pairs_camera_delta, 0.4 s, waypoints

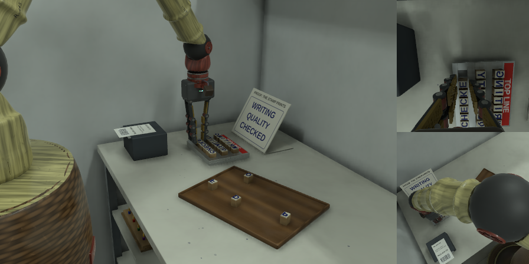R 0 9 1279, 1 93 36, 91 -16 39, 24. Base. Camera 531, 0 -93 -37

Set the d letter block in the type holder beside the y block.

position x=+11 y=-30 z=-59 rotation rx=-0.1 ry=-2.2 rz=-0.9 grip=+4 | base forward=+0 left=+0 turn_left=+0.0
